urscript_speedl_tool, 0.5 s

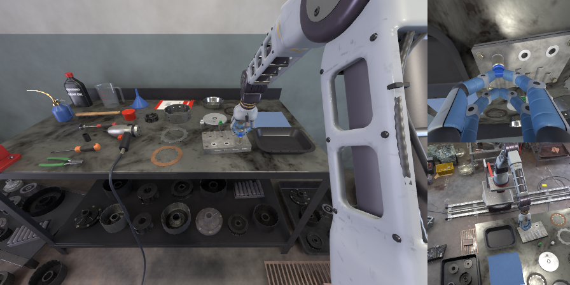R 122 392 644, -5 94 33, -100 -5 0, 8, tips 18 -11 146, 18 13 146, -18 6 146, -18 -4 146. Base. Camera 487, 0 59 81, 100 0 0

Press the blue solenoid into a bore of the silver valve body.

speedl(in_tool([0.009, -0.001, 0.025, 0.00, 0.01, 0.00]), a=5)
rq_move(254)
set_thumb([0.000, 0.000, 0.000])
set_index([0.000, 0.002, 0.002])
set_middle([0.000, 0.000, 0.000])
set_ring([0.000, 0.000, 0.000])
set_base([0.000, 0.000, 0.000])
